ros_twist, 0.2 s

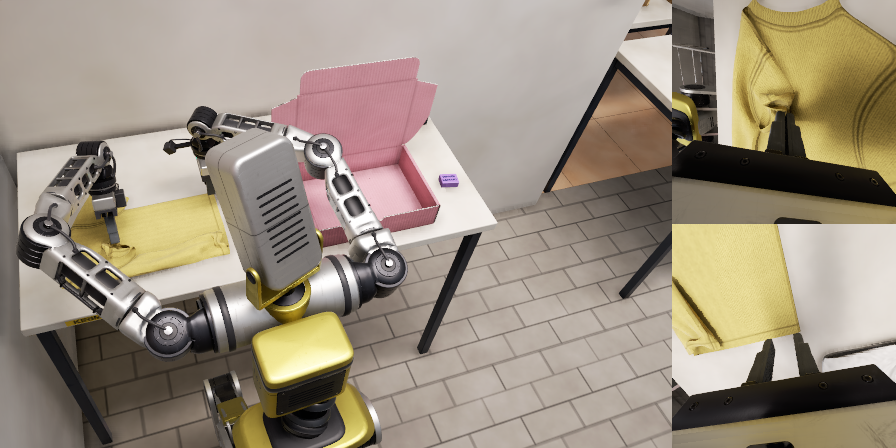R 513 33 61, 0 0 -100, 100 -6 0, 27. L 439 286 33, -47 2 -88, 88 -5 -47, 1. Base. Camera -536 227 1196, 56 -31 -77, -38 -92 9

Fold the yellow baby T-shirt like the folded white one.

right_twist: {linear: {x: 0.000, y: 0.000, z: 0.000}, angular: {x: 0.00, y: 0.00, z: 0.00}}
right_gripper: {position: 0.027}
left_twist: {linear: {x: 0.013, y: -0.001, z: -0.014}, angular: {x: 0.02, y: 0.23, z: 0.00}}
left_gripper: {position: 0.000}
cmd_vel: {linear: {x: 0.000, y: 0.000}, angular: {z: 0.00}}
